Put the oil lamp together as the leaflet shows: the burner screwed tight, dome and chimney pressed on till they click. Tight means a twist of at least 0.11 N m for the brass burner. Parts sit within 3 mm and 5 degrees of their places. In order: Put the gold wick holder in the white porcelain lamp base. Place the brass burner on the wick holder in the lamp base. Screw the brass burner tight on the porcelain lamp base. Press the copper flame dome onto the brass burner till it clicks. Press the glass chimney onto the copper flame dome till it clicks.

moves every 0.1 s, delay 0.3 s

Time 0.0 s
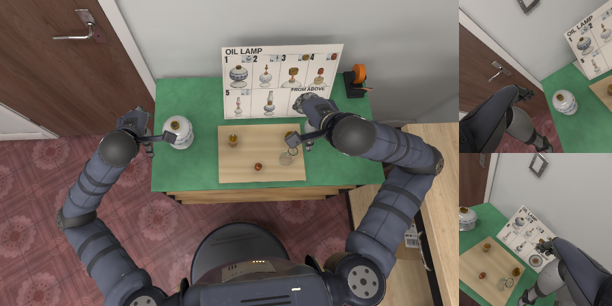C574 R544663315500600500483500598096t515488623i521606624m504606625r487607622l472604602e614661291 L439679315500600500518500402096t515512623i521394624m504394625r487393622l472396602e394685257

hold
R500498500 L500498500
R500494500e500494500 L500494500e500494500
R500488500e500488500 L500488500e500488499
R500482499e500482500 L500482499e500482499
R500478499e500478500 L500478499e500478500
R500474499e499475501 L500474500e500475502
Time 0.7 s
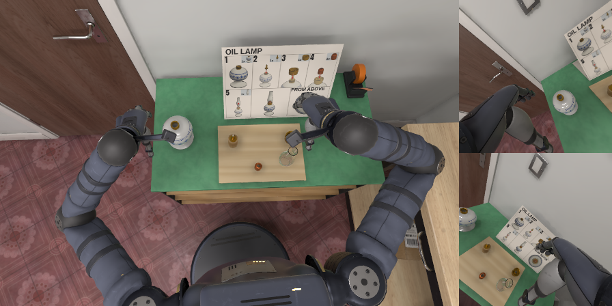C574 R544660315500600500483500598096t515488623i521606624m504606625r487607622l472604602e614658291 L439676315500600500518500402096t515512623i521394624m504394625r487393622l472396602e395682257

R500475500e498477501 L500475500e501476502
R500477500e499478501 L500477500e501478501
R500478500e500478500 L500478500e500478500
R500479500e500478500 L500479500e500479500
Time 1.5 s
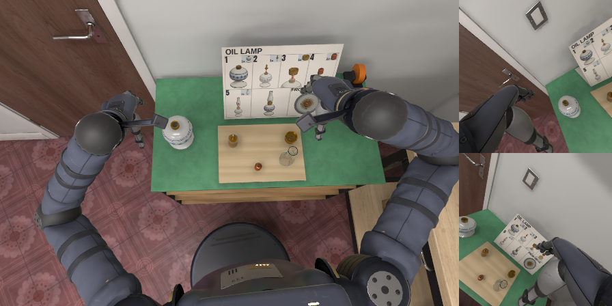C574 R544639315500600500483500598096t515488623i521606624m504606625r487607622l472604602e613638291 L439656314500600500518500402096t515512623i521394624m504394625r487393622l472396602e395662258

R500478500e500478500 L500478500e500478500
R500479499e501479500 L500479500e500479500
R500480499e501480500 L500480499e500480500
R500481500e500481500 L500481499e500481500
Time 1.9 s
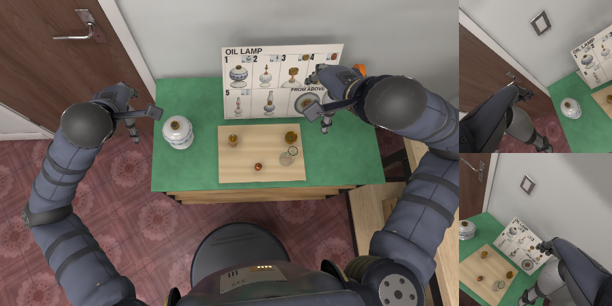C574 R544630315500600500482500598096t515488623i521606624m504606625r487607622l472604602e613631291 L439647315500600500518500402096t515512623i521394624m504394625r487393622l472396602e395655258

R500482500e500482500 L500482500e500482500
R500486500e502484499 L500486500e499484498
R500492500e503489498 L500492500e499489497
hold
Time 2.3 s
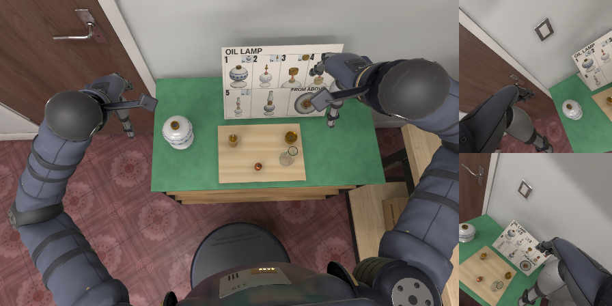C574 R544621315500600500482500598096t515488623i521606624m504606625r487607622l472604602e613620291 L439637314500600500518500402096t515512623i521394624m504394625r487393622l472396602e395644258

hold
hold
hold
hold
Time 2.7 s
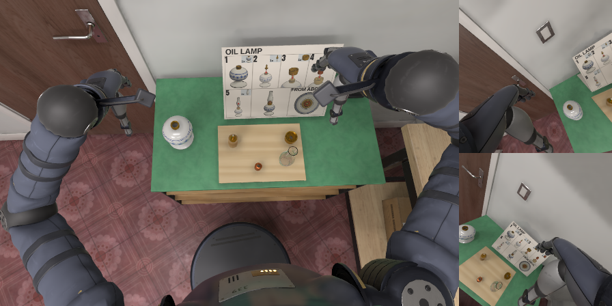C574 R544619315500600500482500598096t515488623i521606624m504606625r487607622l472604602e614617291 L439636314500600500518500402096t515512623i521394624m504394625r487393622l472396602e394641257

B501500502
B503500511
B506500526
R498500501 B510500541
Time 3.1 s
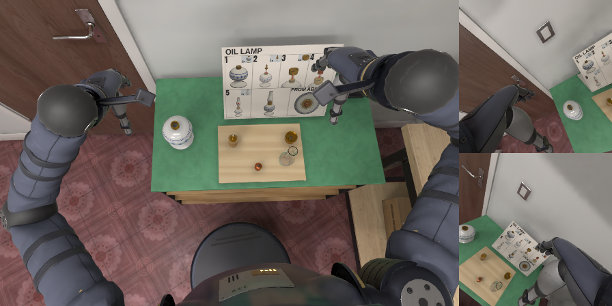C574 R544619315500600500482500598096t515488623i521606624m504606625r487607622l472604602e614617291 L439635314500600500518500402096t515512623i521394624m504394625r487393622l472396602e394641257

L496501500 B513501553
R496500501 B515501562
B516501567
B517501569
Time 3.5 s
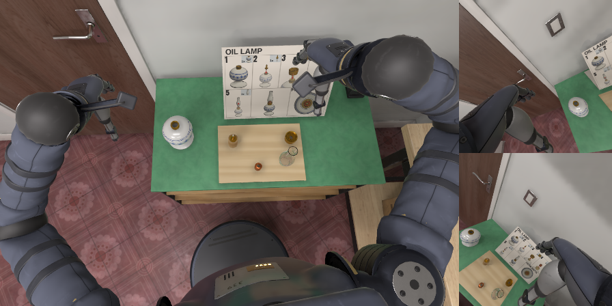C574 R533619320499600500473500596096t515488623i521606624m504606625r487607622l472604602e606617300 L428635310500600500527500404096t515512623i521394624m504394625r487393622l472396602e390641251

B517501569
B516501565
B514501557
B512501546
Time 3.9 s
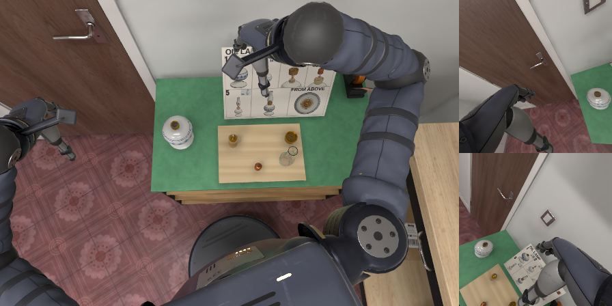C574 R504619329500600500454500589096t515488623i521606624m504606625r487607622l472604602e581617324 L404635297500600500546500411096t515512623i521394624m504394625r487393622l472396602e379641232

B508500533
R503499500 B504500518
L503498501
R504499500
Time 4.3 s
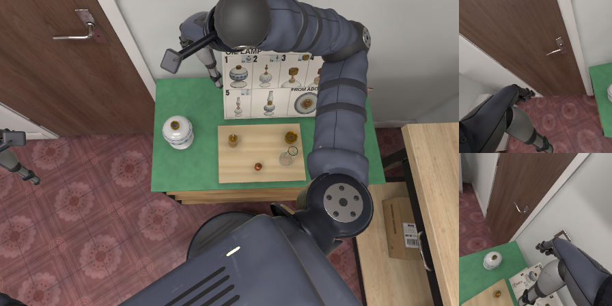C574 R479619331500600500439500579096t515488623i521606624m504606625r487607622l472604602e553617342 L386636283500600500561500421096t515512623i521394624m504394625r487393622l472396602e373641211

L502499501
hold
hold
hold
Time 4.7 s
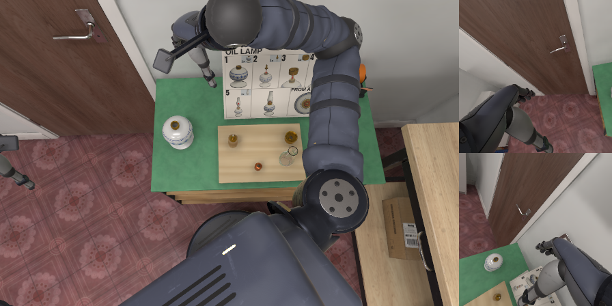C574 R479619331500600500439500579096t515488623i521606624m504606625r487607622l472604602e551617343 L386635282500600500562500421096t515512623i521394624m504394625r487393622l472396602e373641210

hold
hold
hold
Ri501500500r500494501l500499500
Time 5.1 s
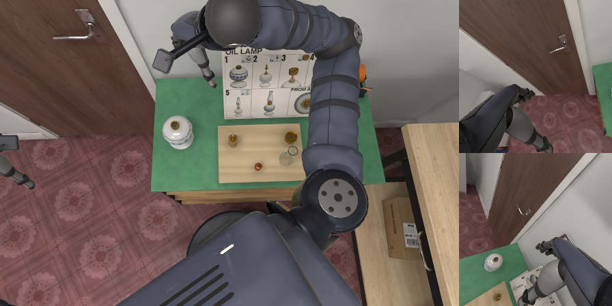C574 R479619331500600500439500579096t515488623i521606624m504606625r487607622l472604602e552617343 L386635282500600500562500421096t515512623i521394624m504394625r487393622l472396602e373641211

Ri502500500m501500500r500467498l502482507
Rm502500500r502438474l505451500
Ri502500500r502444453l507437475
Rr503468451l505456455
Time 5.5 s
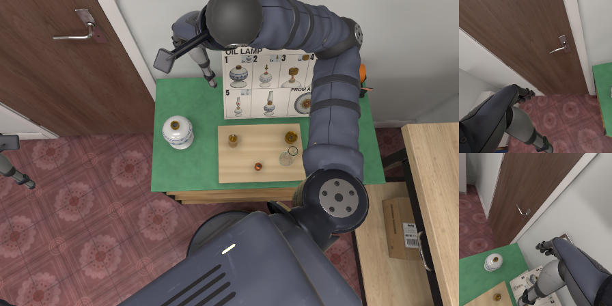C574 R479619331500600500439500579096t515488623i522605624m504606625r487596623l472600604e552617343 L386635282500600500562500421096t515512623i521394624m504394625r487393622l472396602e373641211

Rl503483458
Rr500499491l500499479
Rr501500498l501500496
Rr501500498l501500498 Lt500501500i500499500
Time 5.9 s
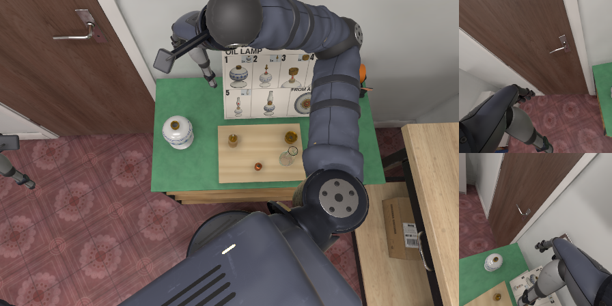C574 R479619331500600500439500579096t515488623i524605624m506606625r490539572l478538567e552617343 L386635282500600500562500421096t515512623i521394624m504394625r487393622l472396602e373641211

Lt500506498i500493497m500496498r500499499
Rr500500498 Lt500514493i500484491m500489494r500492496l500496497
Lt502520487i500479485m500481487r500484490l499489492
Rr500501499l500501499 Lt502519486i500483487m500481486r500482488l499485488
Lt499511490i500489490l498485486
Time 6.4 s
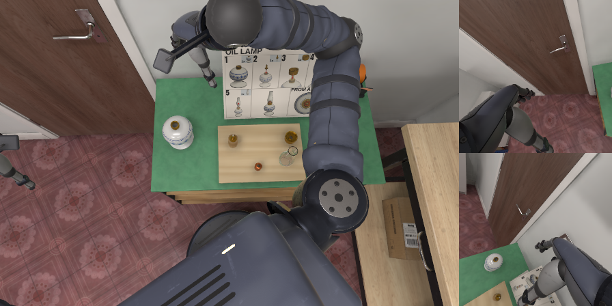C574 R479619331500600500439500579096t515488623i524605624m506606625r491539568l479538560e552617343 L386635282500600500562500421096t515515622i521392623m504392624r487393621l472396602e373641211

Rr500501499 Li500494494m500493494r500493494
Lt499501498r500494495
Ll499497496
R501507500t500507501i500490501m500493500e508501499 L503506502502500498500e500502495
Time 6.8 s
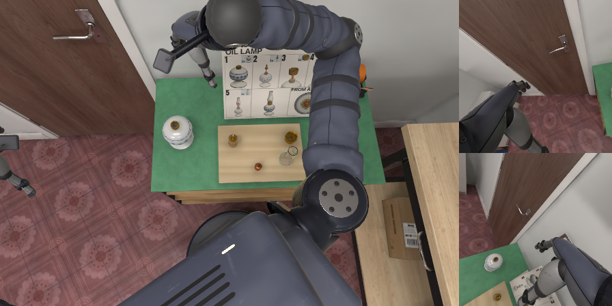C574 R479619331500600500439500579096t515488623i524605624m506606625r491540567l479539559e552617343 L386635282500600500562500421096t515536607i521371608m504371609r487373608l471381590e373641211

R503522502t500512501i500485501m500488500e522503496 L508520507505499495500e499506485
R505538503501500501500t500512501i500486500m500488500e535506493 L514532511508498492500l499497496e499510477
R507549502501499501500t500513500i500489500m500488500e537513491 L519538515510498490500e503520479
R508554502501499501500t500512500i500488500m500488500e533520490 L520541517512498488500e509530483
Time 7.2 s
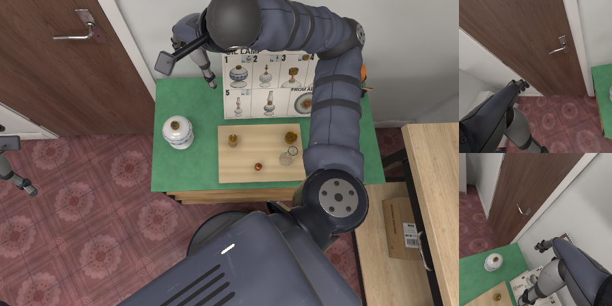C574 R479623332500600500439500579089t515494624i524596626m506600625r491540567l479539559e556618342 L388639284504600503562500422096t516536607i521370607m504369608r487369605l471380589e373643208

R506555502501499501500t500513500i500487500m500488500e529522489 L519542518512498488500l499497496e513536484
R505554501501499502500t500513500i500488500m500488500 L518543517512498488500e518541485
R505553502501499502500t500511500i500495500m500488500 L520544515512497488500e522542483
R507552503502499501500t500509500i500495500m501493500 L521545514512497488500l499497496e524538482
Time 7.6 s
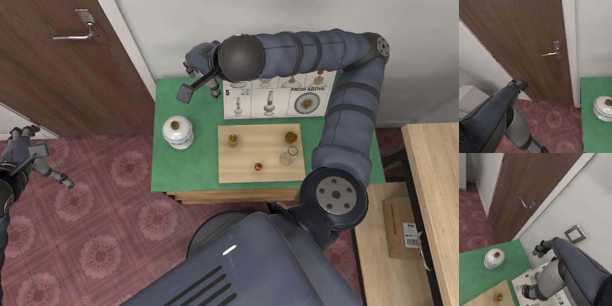C574 R482646333499600502437498578058t515509624i524580625m506585625r491540567l479539559e570625337 L397657292520596520565502424096t516536607i521370607m504369608r487369605l470379589e376654200

R508551504502499501500t500502500m501495500 L522544516513498488500e525535482
R509552505502499502500t500502500m500497500 L520544518513497488500l499497496
R510553505502499502500t500505499i500497499m500496499r499500499 L519544520512497488500l499497496
R511553503t500501500i500499500m500499500 L518544521512498488500l499497496
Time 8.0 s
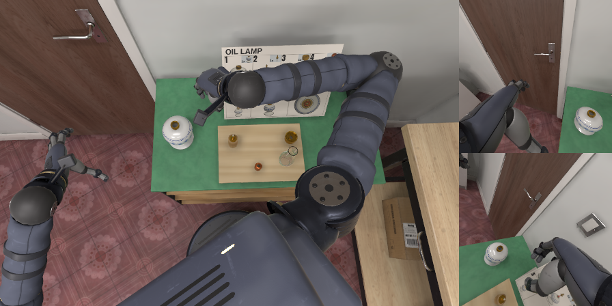C574 R484667334497600504436495577038t515520624i524573625m506574625r491540567l479539559e578631333 L405674298534587535568503426096t516536607i521370607m504369608r487369605l470379588e384668194

R513552501501499501500t500506499i499496500m500497499 L518544519512497489500l499497496
R514551501t500499500i500501500m500501500 L519545518512497489500l499497496
R514550502501500501500i500501500 L520545518512497488500
R514549503501500501500 L520546518512497488500
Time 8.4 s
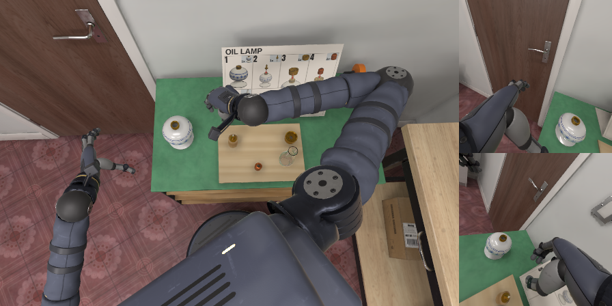C574 R489690336495600505435493576033t515523624i524571625m506571625r490540566l479539559e586636327 L414693308548571551571503429096t516536607i521370607m504369608r487369605l470378587e396682189

R515547503501499501500 L520546518512497488500
R514542502501499501500 L520546518512497489500
R510534501 L520545516512497489500
R506523500 L518540513510498490500
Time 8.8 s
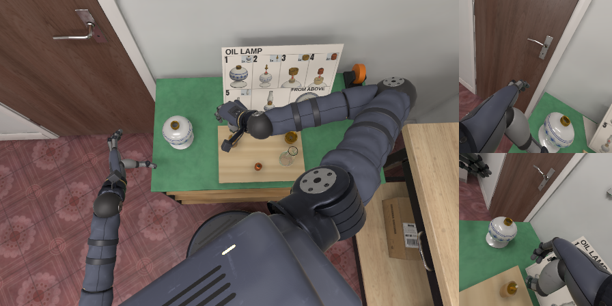C574 R496715337494600507434491575033t515523624i524571625m506571625r490540566l479539559e591641322 L425715317558548566574502433096t516536607i521370607m504369608r487369605l470377586e416694188

R502511500 L513530511507498492500
R500503500 L507519508505499495500
R500500500 L503508504503499498500
L500502501
